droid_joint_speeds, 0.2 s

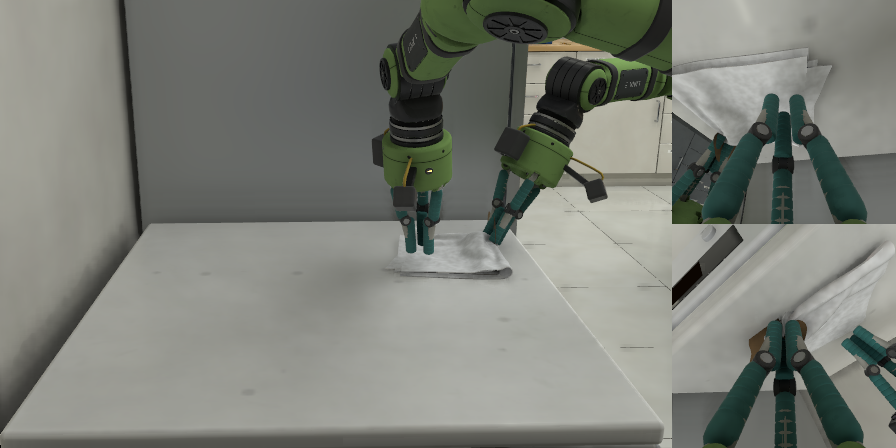R joints 82 14 -88 99 -107 62 -137, 469 120 873, 20 47 -86, -71 67 20, 4. L joints -58 131 44 99 116 -56 1, 503 240 884, 9 -21 -97, 55 82 -13, 12. Torso joints 651. Camera -81 1005 1199, 66 -69 -29, -72 -69 0

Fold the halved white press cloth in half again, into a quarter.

[0.00, 0.00, 0.00, 0.00, 0.00, 0.00, 0.00, 1.00, -0.05, 0.04, -0.01, -0.03, -0.01, 0.01, -0.01, 0.49, 0.000]
